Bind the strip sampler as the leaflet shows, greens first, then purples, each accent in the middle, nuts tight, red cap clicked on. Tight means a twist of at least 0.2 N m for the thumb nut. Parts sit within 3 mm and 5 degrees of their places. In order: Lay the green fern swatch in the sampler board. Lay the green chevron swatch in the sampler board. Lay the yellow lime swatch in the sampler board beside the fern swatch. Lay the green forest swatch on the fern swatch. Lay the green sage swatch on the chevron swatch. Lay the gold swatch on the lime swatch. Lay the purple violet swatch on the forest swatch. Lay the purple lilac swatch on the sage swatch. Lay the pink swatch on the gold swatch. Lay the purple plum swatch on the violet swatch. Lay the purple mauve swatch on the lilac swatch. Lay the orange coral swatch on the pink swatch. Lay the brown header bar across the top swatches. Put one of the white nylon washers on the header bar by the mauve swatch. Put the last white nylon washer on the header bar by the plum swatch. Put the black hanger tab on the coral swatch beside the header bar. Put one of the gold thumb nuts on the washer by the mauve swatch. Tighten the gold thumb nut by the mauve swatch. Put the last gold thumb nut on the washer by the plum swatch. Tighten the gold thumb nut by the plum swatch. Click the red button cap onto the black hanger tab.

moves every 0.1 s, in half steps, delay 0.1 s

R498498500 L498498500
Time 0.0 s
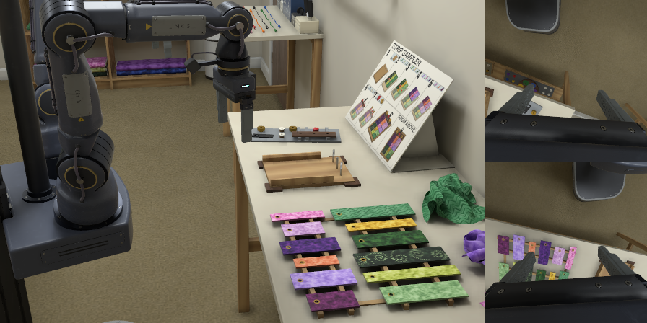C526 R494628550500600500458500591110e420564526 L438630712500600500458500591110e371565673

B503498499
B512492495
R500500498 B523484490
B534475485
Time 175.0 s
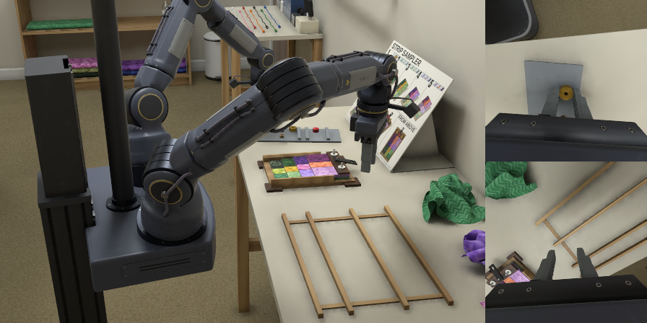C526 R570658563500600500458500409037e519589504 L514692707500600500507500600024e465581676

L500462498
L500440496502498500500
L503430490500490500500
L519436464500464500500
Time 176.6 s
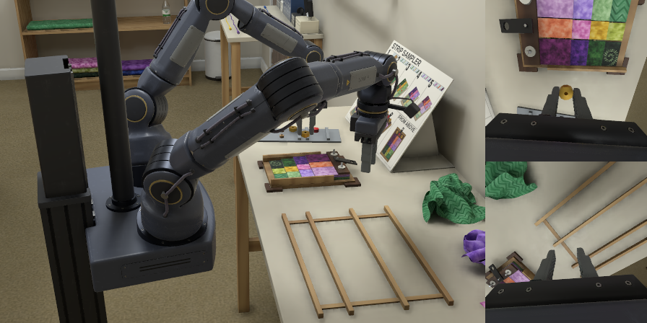C526 R570658563500600500458500409037e519589504 L549677650499600500405499469024e484577634

L557500406500404498500
L554500412500410498500
L548502419500418500500
L539502432500430500500
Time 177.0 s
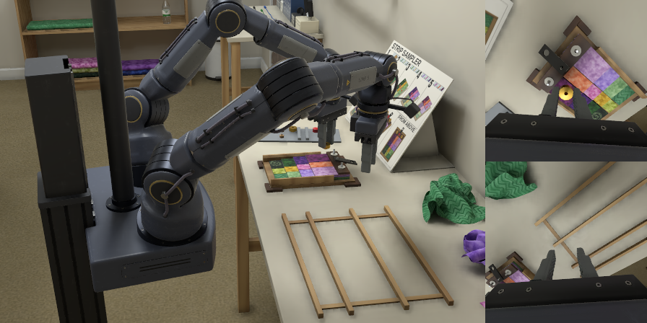C526 R570658563500600500458500409037e519589504 L561677632500600500442500418024e491584618

L531502445500444500500
L521504464500462498500
L512508481500478498500
L505506493500488498500
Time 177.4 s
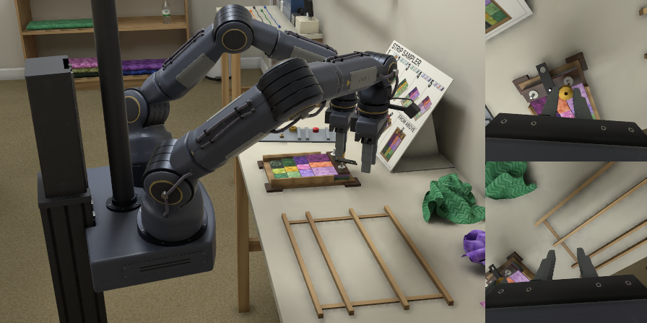C526 R570658563500600500458500409037e519589504 L566678624500600500467500405024e494589612

L500502498
hold
hold
L498502502
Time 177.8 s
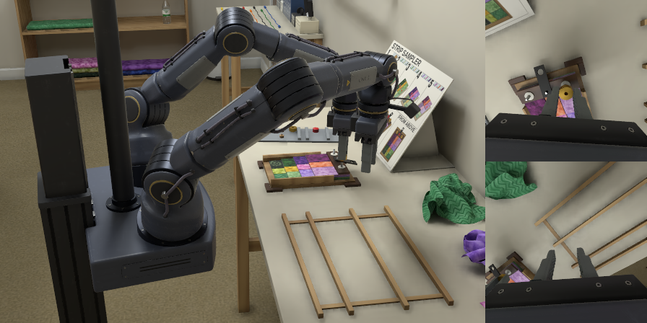C526 R570658563500600500458500409037e519589504 L566679623500600500471500404024e494590611

L498504502
L498508502
L496510502
L496510502
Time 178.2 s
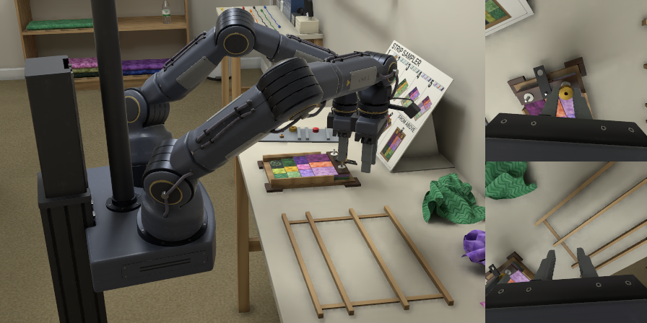C526 R570658563500600500458500409037e519589504 L566681623500600500471500404024e495590611

hold
L498500500
hold
hold
L498506502
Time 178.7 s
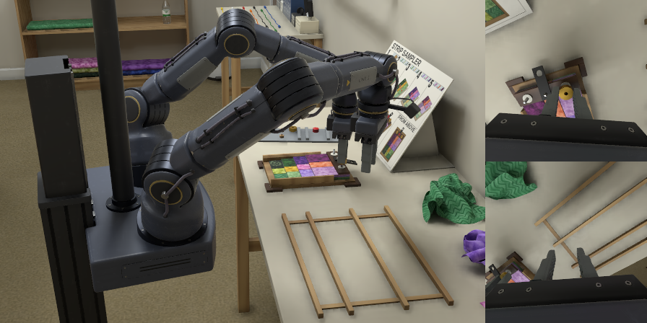C526 R570658563500600500458500409037e519589504 L566682623500600500471500404024e495591611

L498512502500508500500
L498510502500544500500
L498502500500584500500
L498500500500608500500
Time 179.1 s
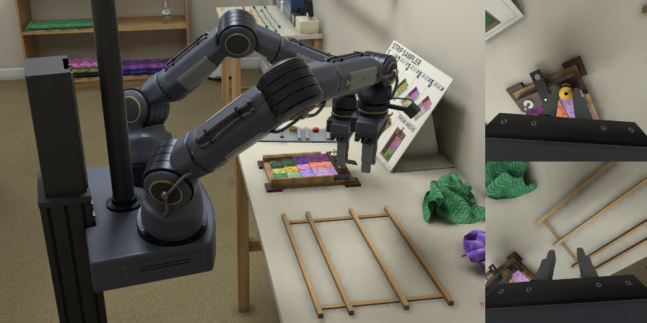C526 R570658563500600500458500409037e519589504 L566684623500600500436500423024e496591614

L498500502500614500500
L498500502500612500500
L498500502500614500500
L498500502500614500500
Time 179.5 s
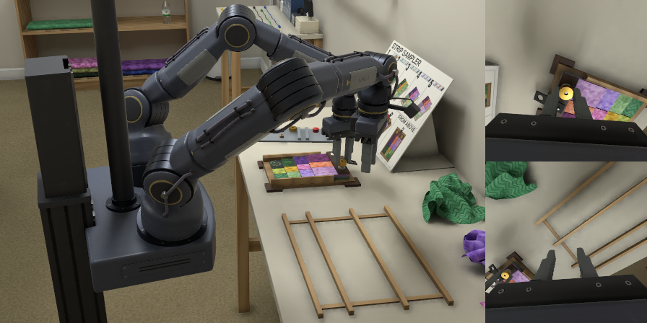C526 R570658563500600500458500409037e519589504 L566684623500600500400500492024e496589621

L498500502500612500500
L498500502500612500500
L498500502500612500500
L498500502500614500500
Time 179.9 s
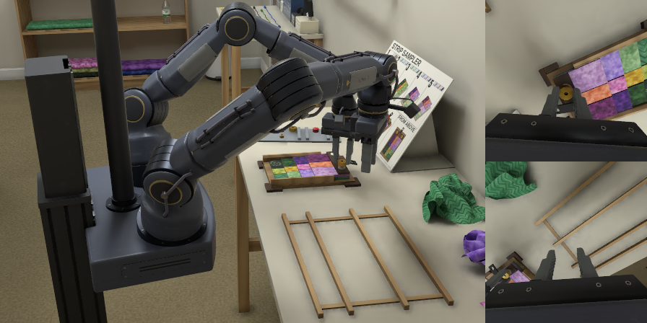C526 R570658563500600500458500409037e519590504 L566684623500600500425500566024e496588628

L498500502500612500500
L500500502500612500500
L500500502500614500500
L500500502500610500500
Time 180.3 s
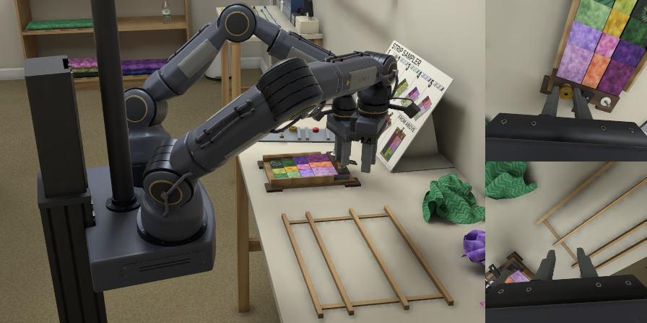C526 R570658563500600500458500409037e519589504 L566684623500600500485500599024e497589635

L500500500500610500500
L500500500500614500500
L500500500500612498500
L500500500500614498500
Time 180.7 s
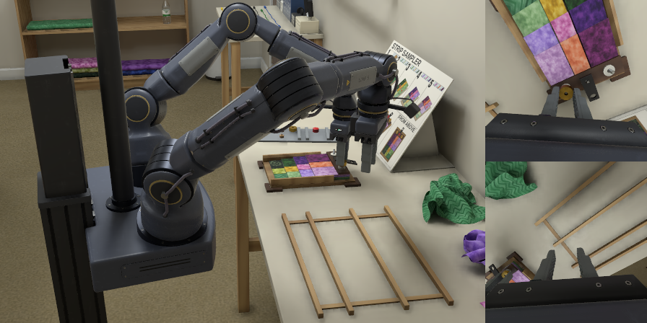C526 R570658563500600500458500409037e519589504 L566684623500600500560500580024e498591641

L500500500500612498500
L500500500500614500500
L500500500500614500500
L498500500500612498500
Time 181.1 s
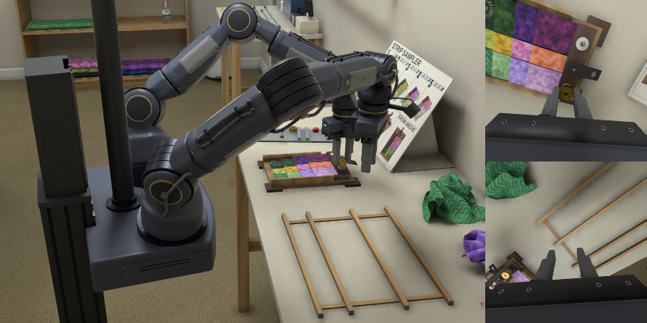C526 R570658563500600500458500409037e519589504 L566684623500600500599500514024e498594647

L498500500500614498500
L498500500500614500500
L498500500500612500500
L498500500500614500500
